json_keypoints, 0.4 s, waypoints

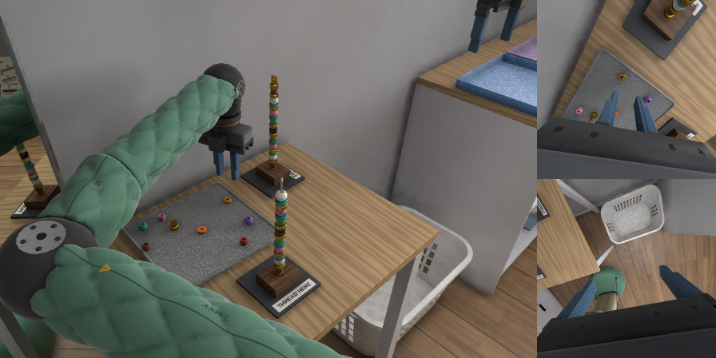R 595 -441 363, 0 0 -100, 0 -100 0, 110. L 829 93 106, -1 0 -100, -89 -46 1, 28. Base. Camera 106 528 712, 64 -49 -60, -60 -80 1
{"right": {"points": [594.7, -440.8, 483.0, 594.6, -375.6, 363.2, 594.5, -505.6, 362.9]}, "left": {"points": [829.7, 93.1, 225.9, 807.3, 82.0, 106.1, 850.0, 103.8, 105.7]}, "base": [0.0, 0.0, 0.000]}

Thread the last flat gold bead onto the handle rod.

{"right": {"points": [594.7, -441.0, 482.9, 594.6, -375.6, 363.1, 594.4, -505.6, 362.7]}, "left": {"points": [845.3, 89.1, 155.4, 821.9, 83.3, 35.4, 868.2, 95.7, 35.3]}}
